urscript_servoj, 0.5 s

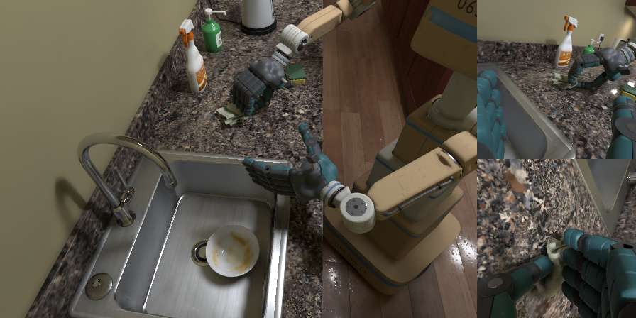R joints -12 40 109 -153 47 -160, 505 -450 918, 73 -4 -68, 67 -11 73, 15, tips 0 -20 179, 43 20 183, 14 20 183, -14 20 183, -43 20 183. L joints 48 -4 26 91 -74 -5, 594 -167 989, 0 -99 -11, -97 -2 23, 156, tips 0 97 180, 43 -93 183, 14 -93 183, -14 -93 183, -43 -93 183. Torso joints 636. Camera 974 258 1650, -32 -56 -77, -81 58 -8
servoj([-0.2102, 0.6895, 1.9053, -2.6649, 0.8152, -2.7937]) # right
rq_move(231) # right
set_thumb([0.000, -0.020, 0.179]) # right
set_index([0.043, 0.020, 0.183]) # right
set_middle([0.014, 0.020, 0.183]) # right
set_ring([-0.014, 0.020, 0.183]) # right
set_little([-0.043, 0.020, 0.183]) # right
servoj([0.8375, -0.0743, 0.4506, 1.5959, -1.2922, -0.0910]) # left
rq_move(0) # left
set_thumb([0.000, 0.097, 0.180]) # left
set_index([0.043, -0.093, 0.183]) # left
set_middle([0.014, -0.093, 0.183]) # left
set_ring([-0.014, -0.093, 0.183]) # left
set_little([-0.043, -0.093, 0.183]) # left
set_torso([0.636])

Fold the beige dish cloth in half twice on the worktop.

servoj([-0.2251, 0.7146, 1.9379, -2.6629, 0.8260, -2.7652]) # right
rq_move(177) # right
set_thumb([0.000, -0.040, 0.180]) # right
set_index([0.043, 0.036, 0.183]) # right
set_middle([0.014, 0.036, 0.183]) # right
set_ring([-0.014, 0.036, 0.183]) # right
set_little([-0.043, 0.036, 0.183]) # right
servoj([0.8382, -0.0742, 0.4493, 1.5962, -1.2921, -0.0916]) # left
